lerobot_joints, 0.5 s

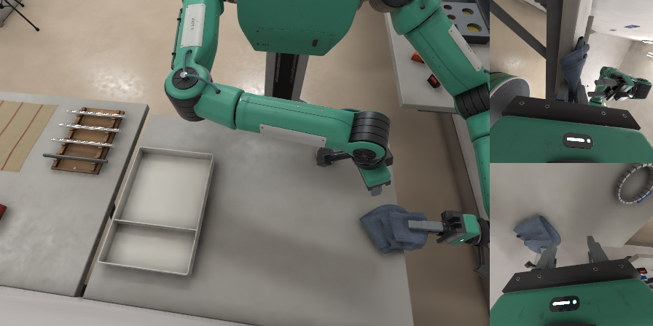R joints 86 -4 -85 77 -89 74 -30, 545 233 892, -5 36 -93, -95 -31 -7, 62. L joints 41 50 -40 63 141 -88 -6, 625 361 812, 0 -99 -17, 0 -17 99, 11. Torso joints 530. Base. Camera 864 -13 1514, -46 -10 -88, -15 99 -3
{"right_j1.pos": 85.7, "right_j2.pos": -3.7, "right_j3.pos": -84.7, "right_j4.pos": 76.8, "right_j5.pos": -89.1, "right_j6.pos": 74.0, "right_j7.pos": -29.5, "right_grip.pos": 57, "left_j1.pos": 40.7, "left_j2.pos": 50.5, "left_j3.pos": -39.7, "left_j4.pos": 62.8, "left_j5.pos": 141.0, "left_j6.pos": -88.4, "left_j7.pos": -6.3, "left_grip.pos": 10, "t1.pos": 530.3, "forward.pos": 0.0, "left.pos": 0.0, "turn_left.pos": 0.0}

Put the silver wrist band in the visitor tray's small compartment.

{"right_j1.pos": 87.8, "right_j2.pos": 1.0, "right_j3.pos": -87.0, "right_j4.pos": 90.5, "right_j5.pos": -88.9, "right_j6.pos": 79.2, "right_j7.pos": -28.7, "right_grip.pos": 67, "left_j1.pos": 40.8, "left_j2.pos": 50.5, "left_j3.pos": -39.8, "left_j4.pos": 62.8, "left_j5.pos": 140.9, "left_j6.pos": -88.4, "left_j7.pos": -6.2, "left_grip.pos": 5, "t1.pos": 530.3, "forward.pos": -0.1, "left.pos": 0.0, "turn_left.pos": 0.0}
